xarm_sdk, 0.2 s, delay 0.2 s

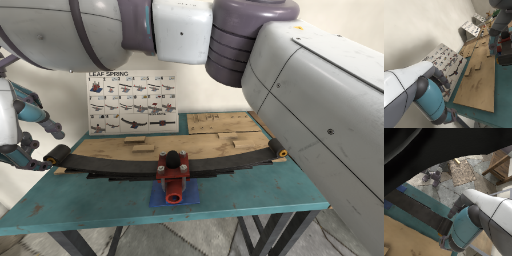R 569 310 170, 48 -1 -88, -88 1 -48, 35, tips 21 20 153, 21 96 155, 8 55 93. L 711 493 186, 17 -20 -97, -63 73 -26, 57, tips 21 -19 153, 30 -97 155, 6 -96 155. Base. Head -4 31. Camera 269 -6 393, 86 -6 -52, -7 -100 0
right.set_servo_cartesian([568.6, 309.9, 170.3, -151.1, -0.3, -91.1])
right.set_gripper_position(248)
right.move_thumb(21.1, 20.0, 153.2)
right.move_index(21.3, 95.6, 155.0)
right.move_middle(8.1, 54.7, 92.8)
left.set_servo_cartesian([710.8, 493.1, 186.0, -164.8, 0.0, -139.3])
left.set_gripper_position(407)
left.move_thumb(21.3, -19.0, 152.9)
left.move_index(29.9, -96.7, 154.8)
left.move_middle(5.8, -96.1, 154.7)
base.move(0.0, 0.0, 0.0)
head.move(-4.0, 31.0)

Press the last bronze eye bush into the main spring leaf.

right.set_servo_cartesian([575.0, 309.6, 161.3, -161.5, -0.1, -91.0])
right.set_gripper_position(247)
right.move_thumb(21.3, 19.8, 153.2)
right.move_index(21.0, 95.8, 155.0)
right.move_middle(8.0, 54.6, 92.8)
left.set_servo_cartesian([711.4, 493.4, 185.2, -164.8, 0.0, -139.3])
left.set_gripper_position(405)
left.move_thumb(21.3, -19.3, 152.8)
left.move_index(29.8, -96.6, 154.8)
left.move_middle(5.8, -96.0, 154.7)
base.move(0.0, 0.1, 0.0)
